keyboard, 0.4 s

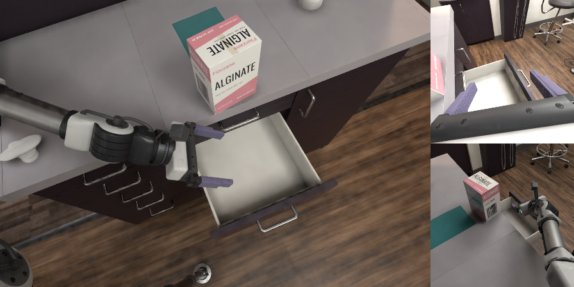R -23 505 192, 83 55 4, 14 -14 -98, 110. Camera 1469, -7 91 41, 100 7 0

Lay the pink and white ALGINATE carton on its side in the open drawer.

> a44 r37 w73 i3 q12 l2
